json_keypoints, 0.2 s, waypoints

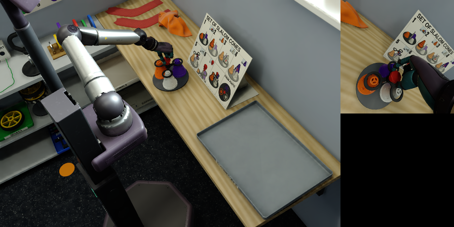R 516 305 142, 0 0 -100, 98 -21 0, 12, tips 0 28 125, 30 65 126, 6 45 68, -10 41 62, -22 41 56. Base. Camera -191 -992 1434, 29 58 -76, 79 -60 -16
{"arm": {"points": [516.6, 305.2, 261.6, 500.9, 308.0, 141.6, 531.8, 301.3, 141.6], "thumb": [-0.4, 28.1, 125.0], "index": [30.2, 64.8, 125.6], "middle": [6.4, 44.7, 68.2], "ring": [-9.6, 41.0, 61.7], "little": [-21.8, 40.6, 56.3]}, "base": [0.0, 0.0, 0.000]}

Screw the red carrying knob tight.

{"arm": {"points": [516.9, 305.8, 262.1, 506.7, 307.4, 142.1, 526.3, 303.1, 142.0], "thumb": [11.6, 34.1, 124.0], "index": [21.2, 59.8, 123.6], "middle": [6.4, 44.7, 68.1], "ring": [-9.5, 41.0, 62.7], "little": [-21.6, 40.6, 56.5]}}
